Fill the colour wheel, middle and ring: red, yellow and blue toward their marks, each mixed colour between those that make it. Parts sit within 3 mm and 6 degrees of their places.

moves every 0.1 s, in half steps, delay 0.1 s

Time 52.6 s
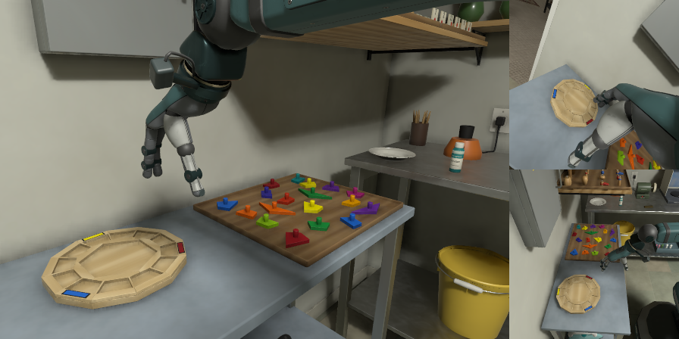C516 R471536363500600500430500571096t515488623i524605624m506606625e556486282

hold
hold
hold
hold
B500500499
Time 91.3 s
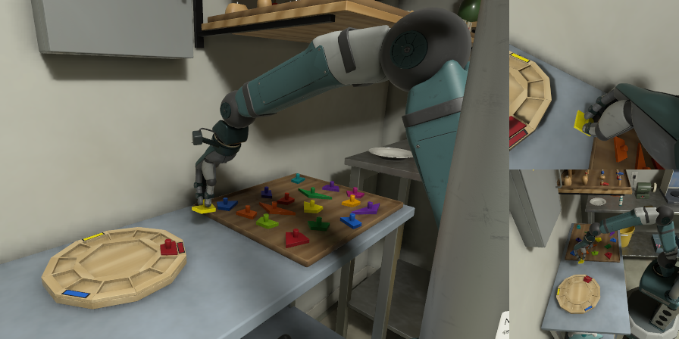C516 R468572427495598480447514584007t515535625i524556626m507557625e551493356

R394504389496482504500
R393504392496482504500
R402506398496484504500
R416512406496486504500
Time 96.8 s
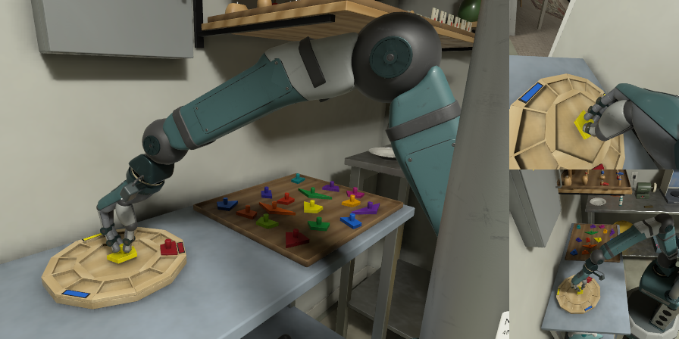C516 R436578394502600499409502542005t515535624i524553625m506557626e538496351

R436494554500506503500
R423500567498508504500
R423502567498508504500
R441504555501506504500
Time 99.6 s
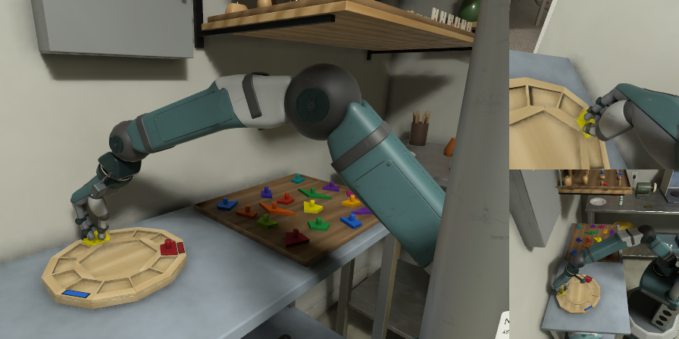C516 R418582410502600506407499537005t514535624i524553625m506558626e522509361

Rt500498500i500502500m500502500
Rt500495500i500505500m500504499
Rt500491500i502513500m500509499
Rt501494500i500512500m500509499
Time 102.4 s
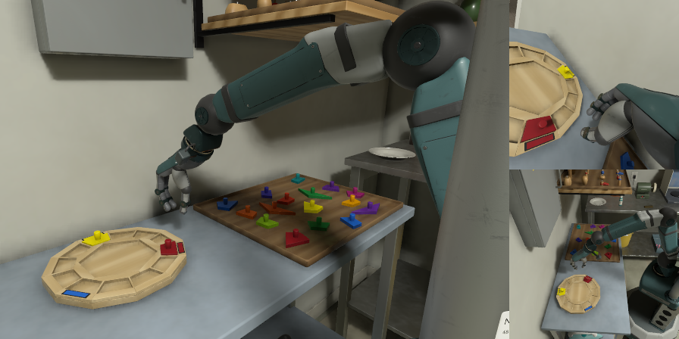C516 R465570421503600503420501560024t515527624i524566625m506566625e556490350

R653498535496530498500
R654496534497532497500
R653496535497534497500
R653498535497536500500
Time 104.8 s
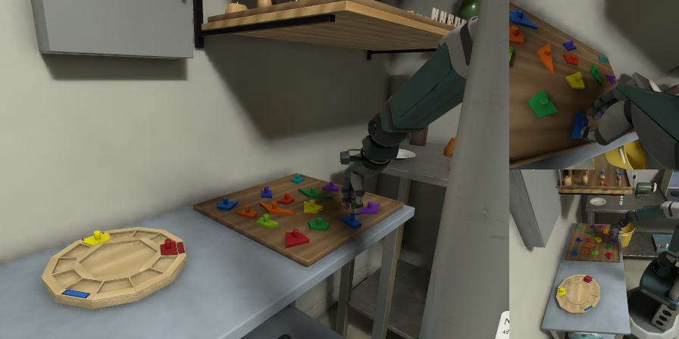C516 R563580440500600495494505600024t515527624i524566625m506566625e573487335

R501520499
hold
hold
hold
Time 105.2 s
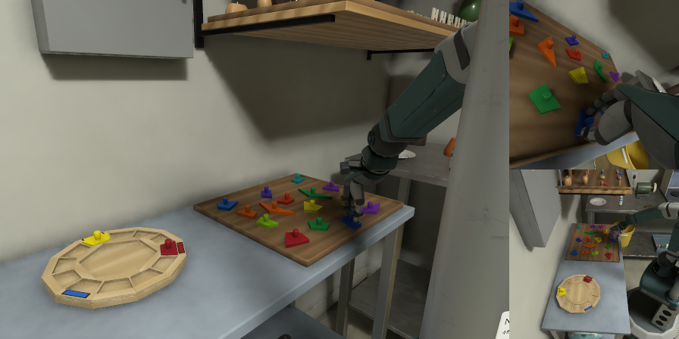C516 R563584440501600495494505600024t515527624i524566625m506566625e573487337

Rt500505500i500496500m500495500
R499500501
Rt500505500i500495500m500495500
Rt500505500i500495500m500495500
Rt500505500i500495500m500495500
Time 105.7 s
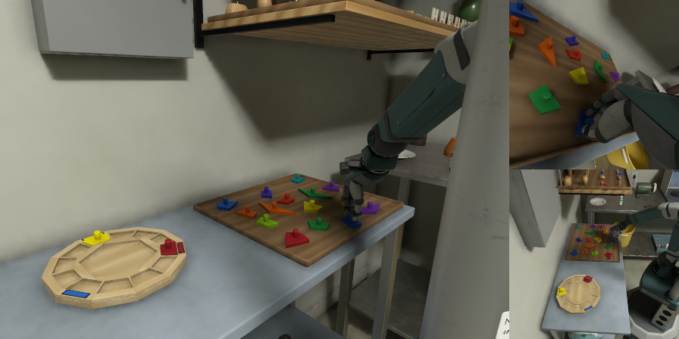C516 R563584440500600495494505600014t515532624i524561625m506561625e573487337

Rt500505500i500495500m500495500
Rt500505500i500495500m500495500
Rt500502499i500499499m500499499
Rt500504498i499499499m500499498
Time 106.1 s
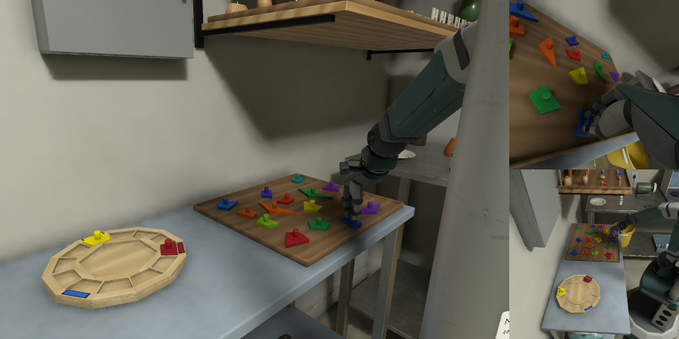C516 R563584440500600495494505600006t515535625i524557626m507556626e573487337

hold
hold
R500498500m500498500
hold
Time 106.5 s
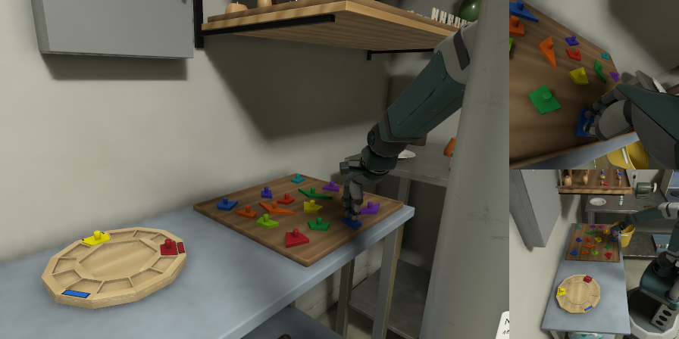C516 R563584440500600495494505600007t515536624i524558625m507557625e573487337

hold
R501496501
R501488501
R501476501
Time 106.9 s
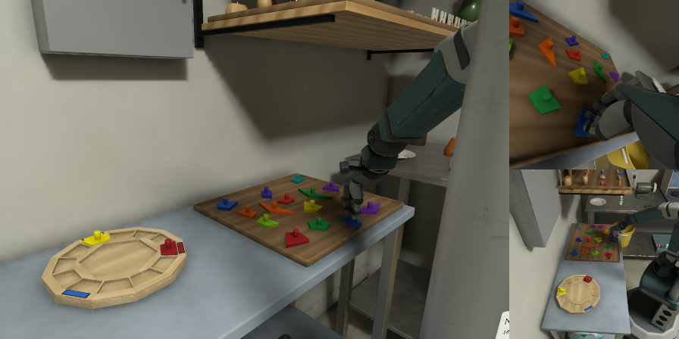C516 R563583440500600495494505600006t515536624i524558625m507557625e573487336

R501464501
R501458501
R500460503
R500470503
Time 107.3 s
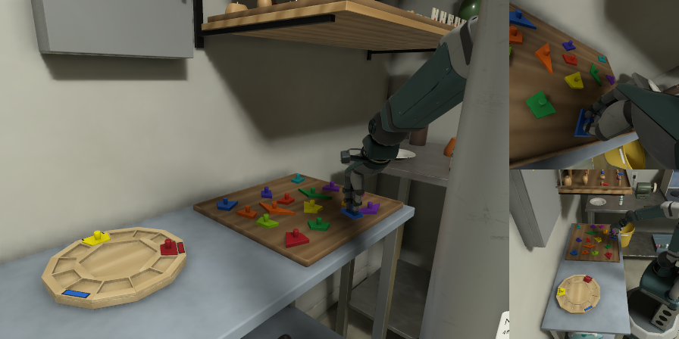C516 R563576440501600495494505600006t515536624i524558625m507557625e573487333

R501484501
hold
hold
hold
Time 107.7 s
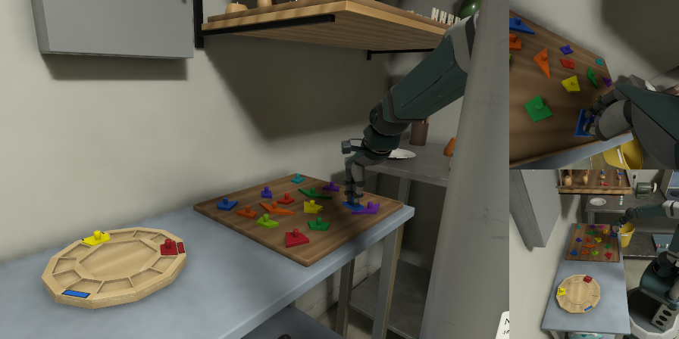C516 R563573441501600495494505600006t515536624i524558625m507557625e573487332

R493498496
R481494488499496501500
R456496473499490501500
R431498461500484503500
R401500447501476504500
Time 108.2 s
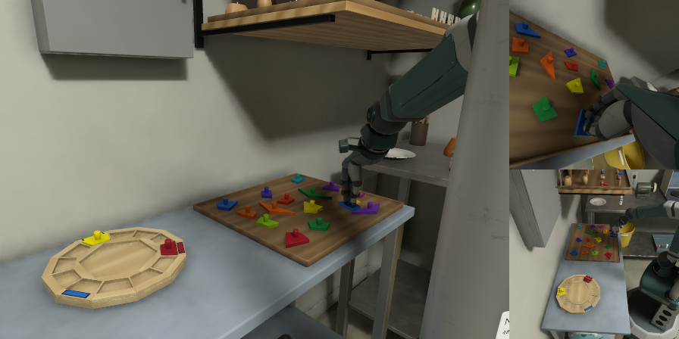C516 R557572437500600494489506599006t515536624i524558625m507557625e574488328

R379500438501468504500
R368502432498464504500
R364502427497464506500
R361500424498464507500
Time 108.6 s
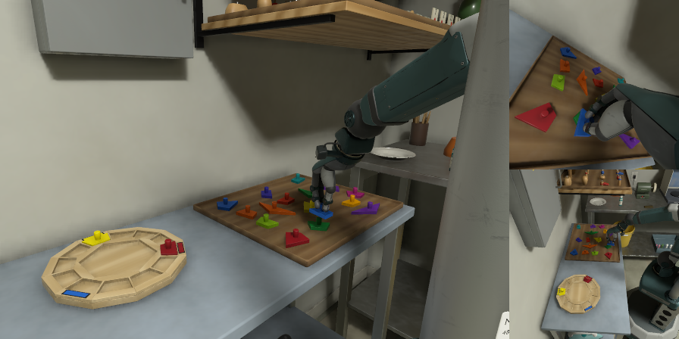C516 R538572427500600495471505596006t515536624i524558625m507557625e577488324

R357496423498464507500
R357498423497464506500
R355500424497464506500
R358498424497466506500
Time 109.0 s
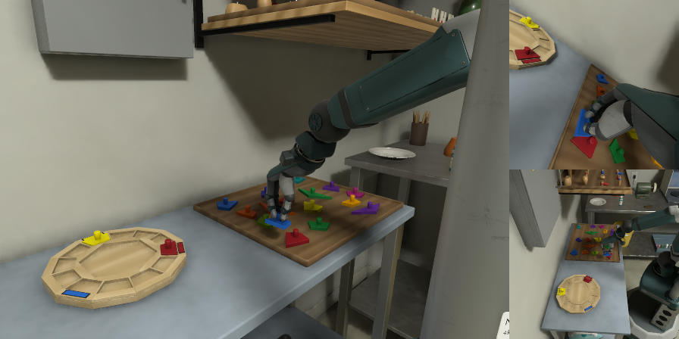C516 R508572411498600493445505583006t515536624i524558625m507557625e579488328

R358496421497468506500
R357496423496470507500
R355498424497472506500
R356498421496474507500
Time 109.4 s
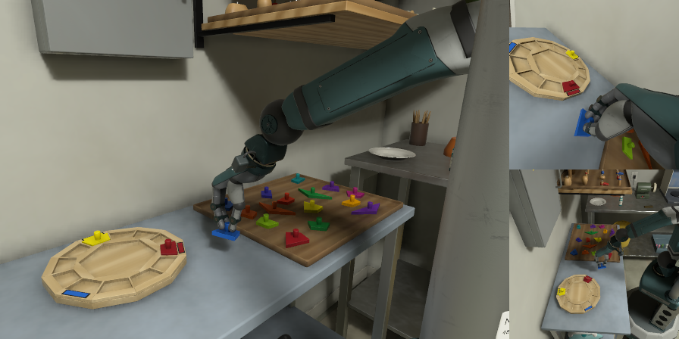C516 R481572397497600491428504569006t515536624i524558625m507557625e571487337

R357498417496474507500
R360500417496478504500
R363504420496480504500
R371510423496482504500
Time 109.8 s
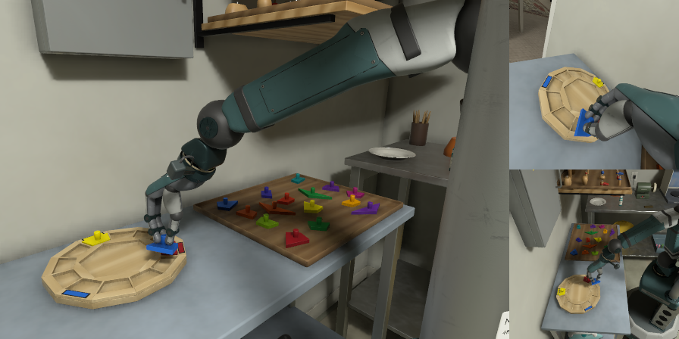C516 R454571383497599487417505556006t515536624i524558625m507557625e555490343

R388514430497486506500
R414522446497490506500
R440528463498494504500
R467526479
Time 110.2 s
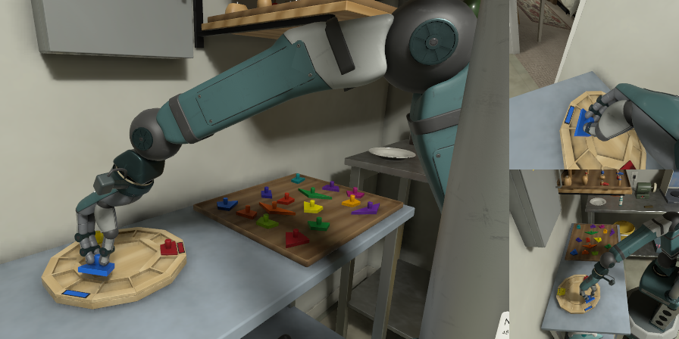C516 R433575371496599485412504548006t515536624i524558625m507557625e542494344

R485520490
hold
R499504499
R500500500500500500500
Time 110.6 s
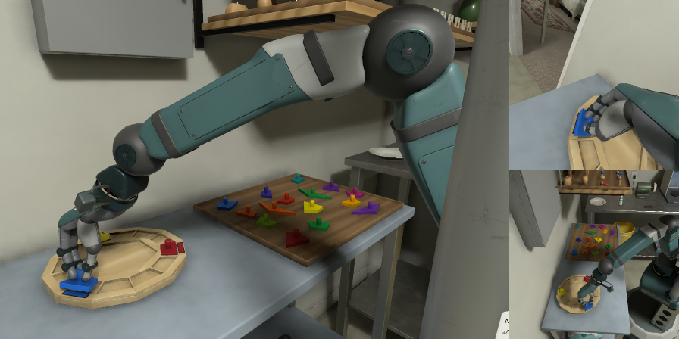C516 R430578369496599485412503547006t515536624i524558625m507557625e539495345

hold
R500500500
R498504504
R496508507503498500500
R496512507
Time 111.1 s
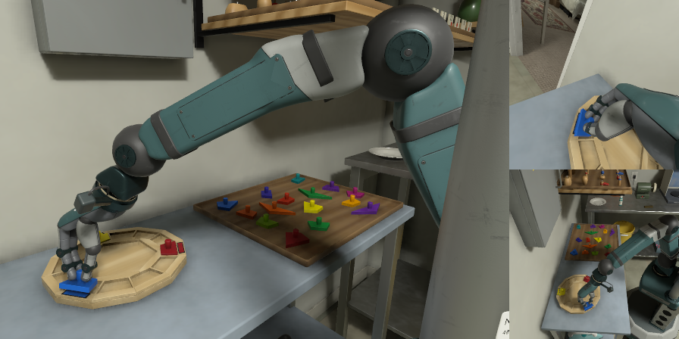C516 R430579370496599485412503547006t515536624i524558625m507557625e539495345

R498512504
R501510507
R501504510500502500500
R502500514
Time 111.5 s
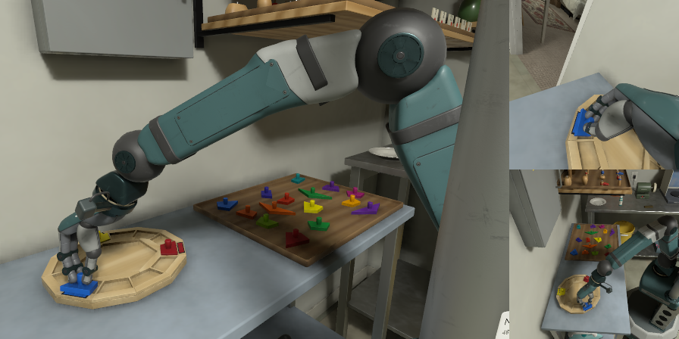C516 R430581371496599486411503546006t515536624i524558625m507557625e538496345

R502498517500504500500
R502498517
R504498513
R501502507
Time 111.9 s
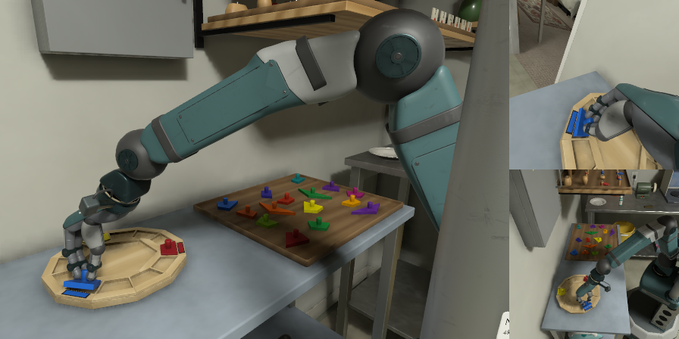C516 R430581374496599486412503548007t515535624i524557625m507556625e538496346

R500506503
R499506499
R500506500
hold
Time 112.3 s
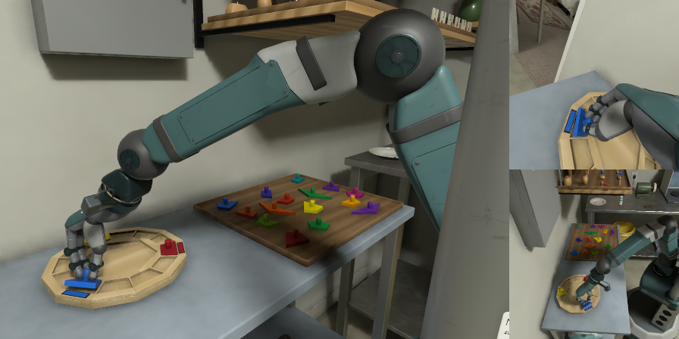C516 R430581374495599486412503548007t515535624i524557625m507555625e538496346

hold
Rt500503500
Rt500501500i500499500
Rt500499500i500501500m500501500
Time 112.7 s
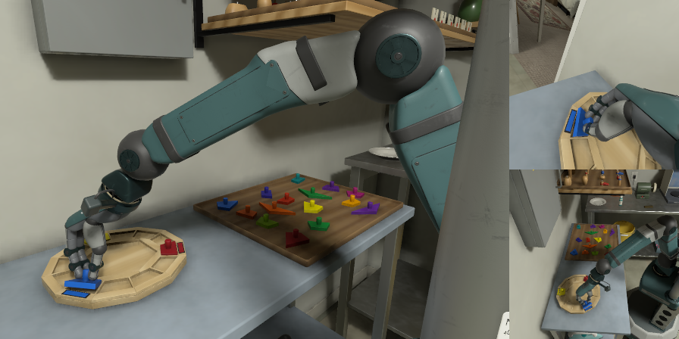C516 R430581374495599486412503548007t515535624i524557625m507555625e538496346

Rt500497500i500503500m500504500
Rt500495500i500505500m500506500
Rt500492500i500508500m500509500
Rt500495500i500506500
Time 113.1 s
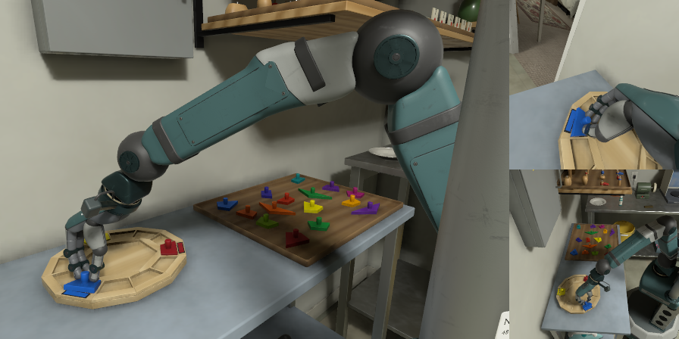C516 R430582374496599486412503548013t515532625i524560625m507559625e538496346

Rt500498500
Rm500502501
hold
Rm500501500
R500498500
R501492499
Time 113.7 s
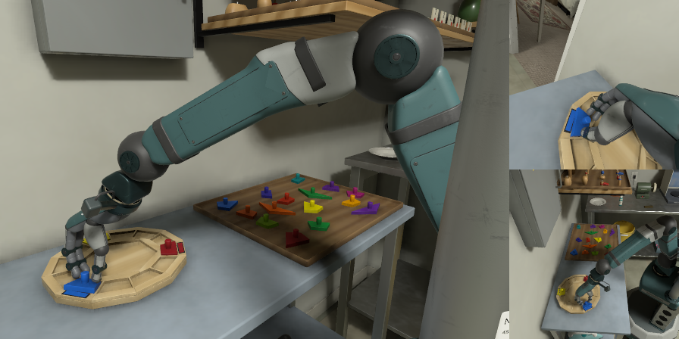C516 R430582374496599486412503548024t515527625i524566625m507566625e538496346

R501474499
R500456500
R499446499
R496446496
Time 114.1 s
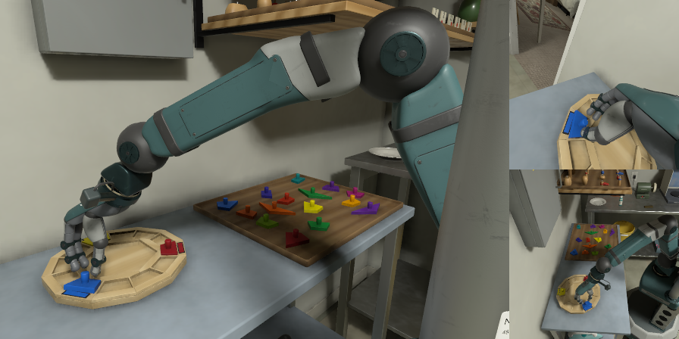C516 R430576374495599486412503548024t515527625i524566625m507566625e540495346

R496464496
R499486499
hold
hold
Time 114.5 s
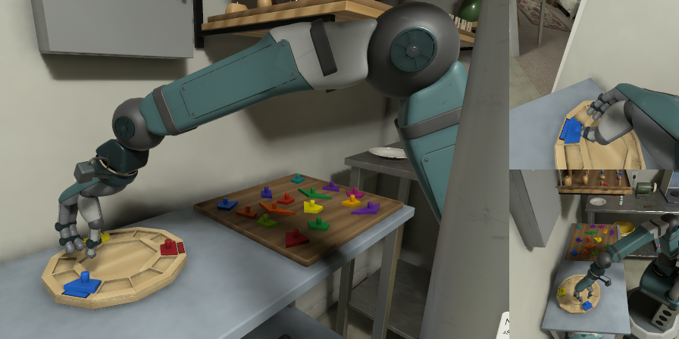C516 R430570373495599486412503548024t515527625i524566625m507566625e541494345

R499518496507488496500
R496538490514476492500
R496546487517468489500
R496540487516470491500
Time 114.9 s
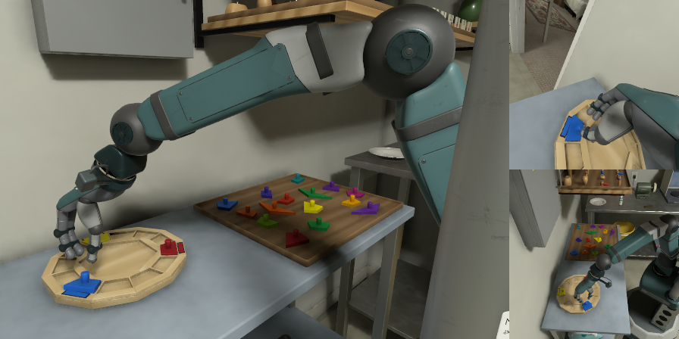C516 R430574372500600492408504538024t515527625i524566625m507566625e538495345

R499532490510480493500
R499524493504490496500
R500512497
hold
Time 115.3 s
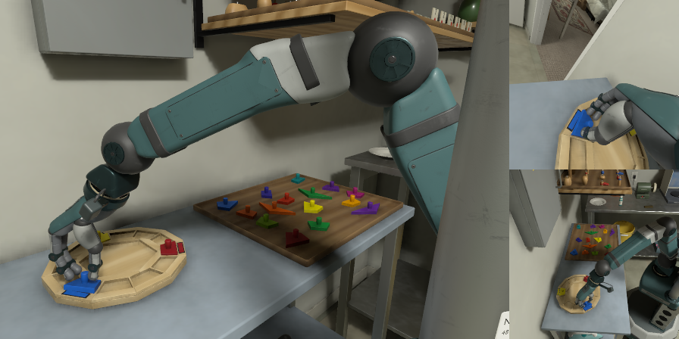C516 R429580371505600499404506527024t515527625i524566625m507566625e536497346

hold
Rt500506500i500495500m500495500
R501502501
Rt500506500i500495500m500495500
Rt500505500i500495500m500495500
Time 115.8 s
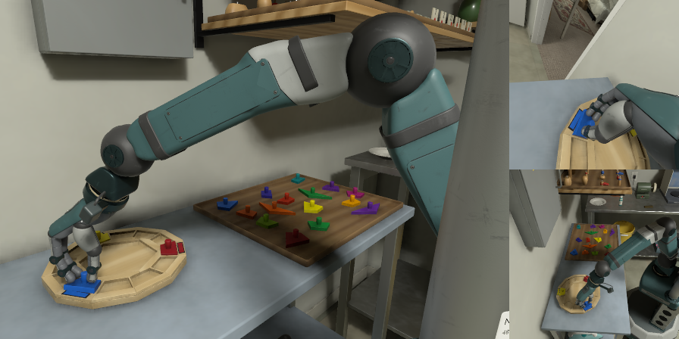C516 R429581371505600499404506527015t515532625i524562625m507562625e536497346

R500500500t500505500i500495500m500495500
Rt500501500i500494500m500495500
Ri500494500m499500500
Ri500494500m500501500
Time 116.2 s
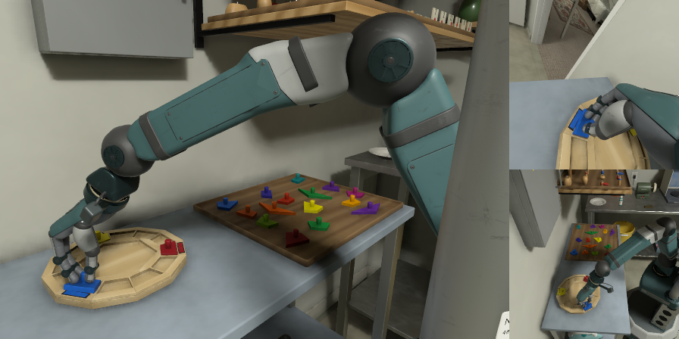C516 R429581371505600498404506527008t515535625i524557626m507558626e536497346

Rt500505499i499499499m500498499
R503500500t500507498i499500499m500496499
R503496500i500500499
R503490500m500496499
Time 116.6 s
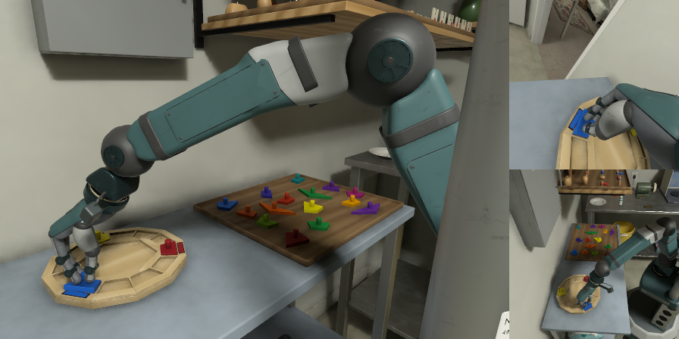C516 R430581371505600498404506527005t515536625i523554625m506559626e536497346

R500478500t500504499
R500466500
R499468501
R500482500
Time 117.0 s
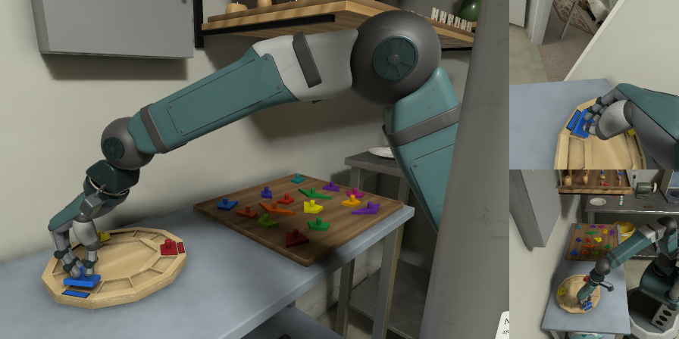C516 R430576371505600499404506527005t516536625i524553625m507559626e537496345

hold
R500498500
hold
R500508497500500503500
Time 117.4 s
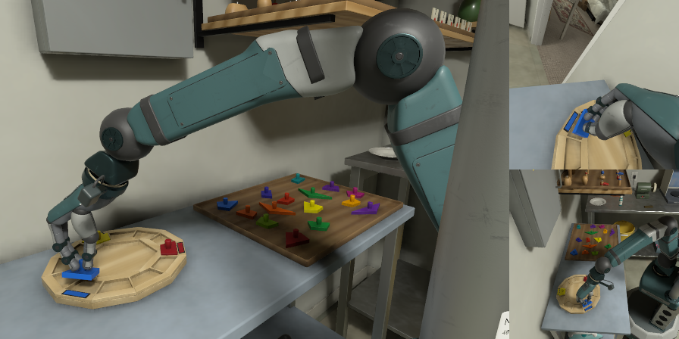C516 R430575371505600498404506527005t516536625i524553625m507559626e537496345

R500526492500500506500
R499532490
R499526496
R499514501
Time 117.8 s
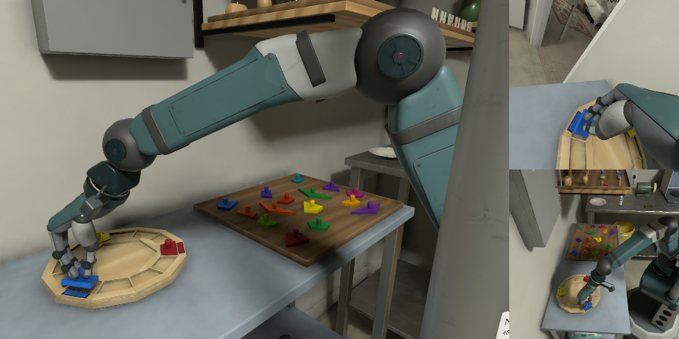C516 R429579370503600499404503527005t516536625i524553625m507559626e537496345

R501506507500502500500m499495498
R502502511
R504500516500504500500
R504500516
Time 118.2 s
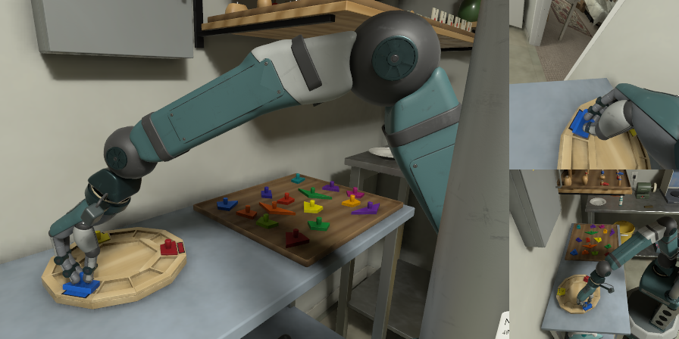C516 R430581371503600498404503528005t516536625i524553625m506558626e537496346

R502498514
R501502510
R501510504
R501512501
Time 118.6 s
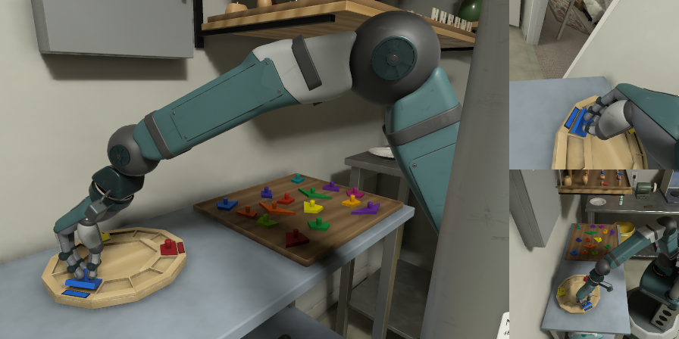C516 R430580373503600499404503529005t516535625i524552625m506557626e537496346

R501512504500500500500t497505498
hold
hold
hold
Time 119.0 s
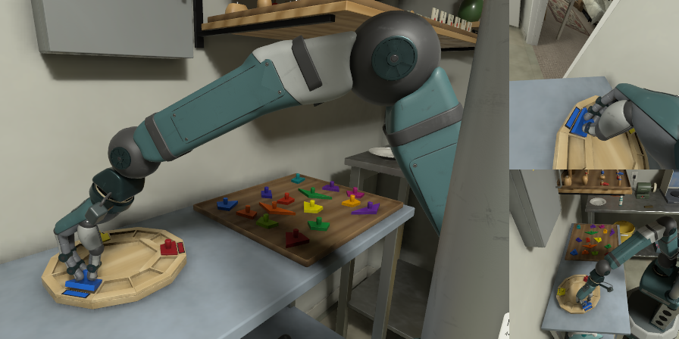C516 R430581373502600499404503529005t516535625i524552625m506556625e537496346

Rt499503499m500499499
Rt501500500m500501500
Rt500498500i500502500m500502500
Rt500496500i500505500m500504500
Rt500491500i502512501m500509500
R501506501i500515501
Rt500497499i499512500
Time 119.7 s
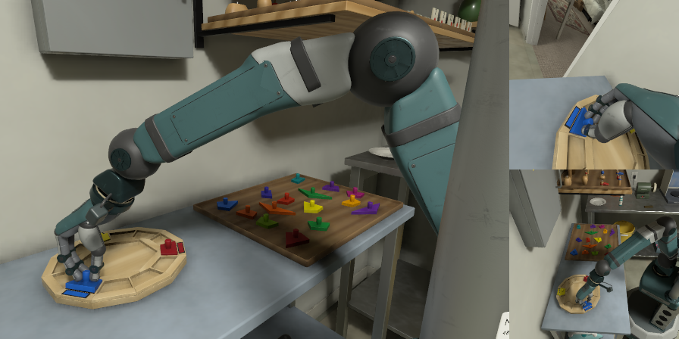C516 R430582374503600499404503529019t516528625i525560625m506563625e536496346

Ri499504500
Rt499502500i499499500
hold
hold
R501496501
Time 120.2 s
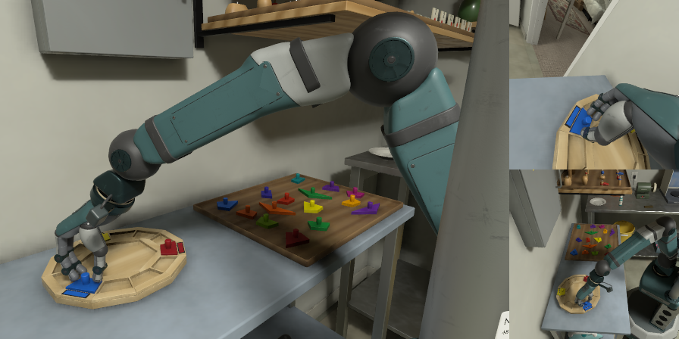C516 R430582373503600499404503529024t515527624i524567625m506566625e536496346

R501484501
R503466500
R501452499
R500444497
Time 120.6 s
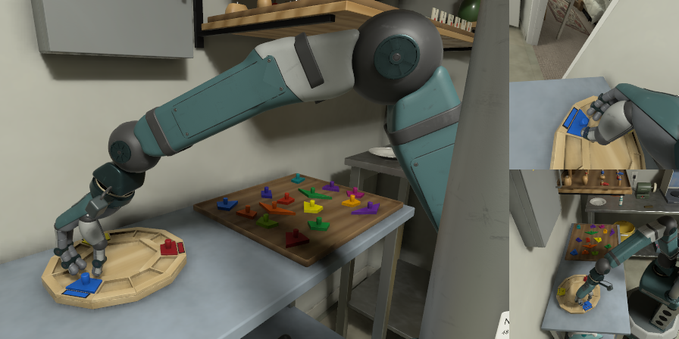C516 R430578373503600499404503529024t515527625i523566625m506566625e537496346

R497454497
R499474499
hold
hold
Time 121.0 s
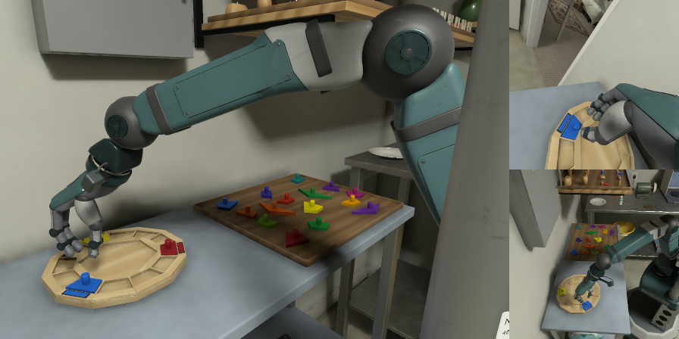C516 R430570373503600498404503529024t515527625i523566625m506566625e540495345

hold
R508500512500504500500
R522500526499508499500
R545500551497516500500
R567502572496524498500
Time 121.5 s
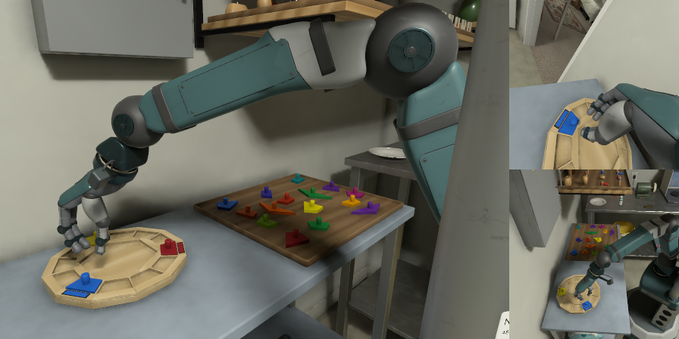C516 R434570378503600497406504534024t515527625i523566625m506566625e542494346

R584498594493532498500
R594496609493536498500
R598498619493538498500
R600502625493540498500
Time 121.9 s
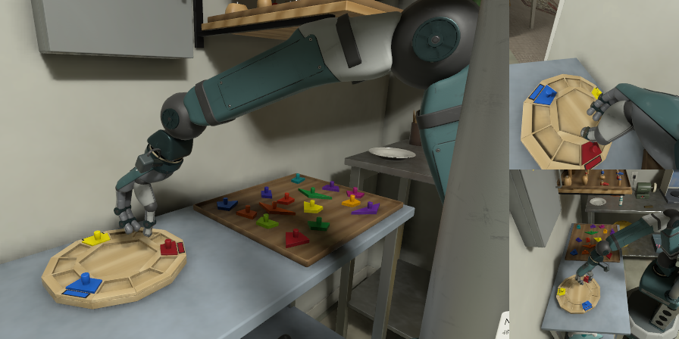C516 R452570398502600492417506556024t515527625i523566625m506566625e551491348

R603502628493542498500
R602498627493542498500
R603498625493540498500
R605500624493540498500
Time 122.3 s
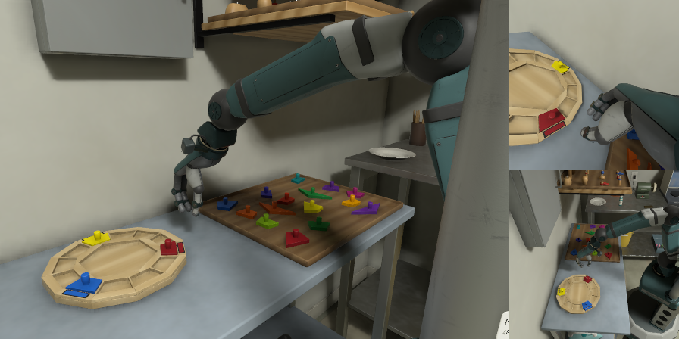C516 R471570422500599486437511577024t515528625i523566625m506566625e555491351

R607500627494540500500
R606498625494540500500
R595502608496534501500
R578506583497526500500
